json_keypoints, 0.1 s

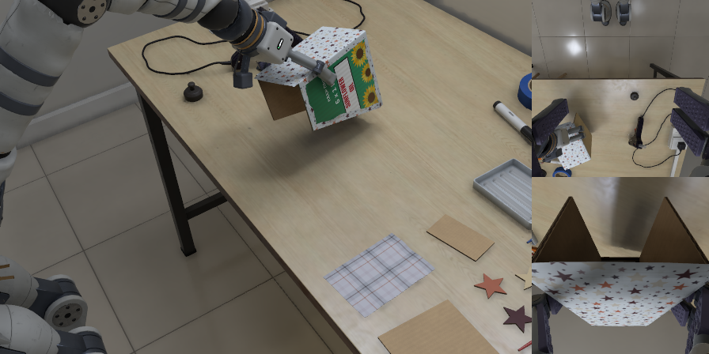R 612 -149 148, 63 -2 -77, -25 94 -23, 104. L 339 58 380, 0 0 -100, 0 100 0, 120. Camera 131 -944 760, 32 67 -67, 86 -51 -10
{"right": {"points": [536.5, -145.8, 241.2, 627.9, -206.8, 162.8, 597.0, -90.4, 133.9]}, "left": {"points": [338.8, 58.5, 500.1, 338.9, 128.4, 380.0, 339.0, -11.6, 380.1]}}

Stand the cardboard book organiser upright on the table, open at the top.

{"right": {"points": [535.0, -146.3, 263.6, 619.8, -203.3, 180.0, 581.1, -105.9, 146.7]}, "left": {"points": [338.8, 58.7, 499.9, 338.9, 128.7, 379.9, 339.0, -11.3, 380.0]}}
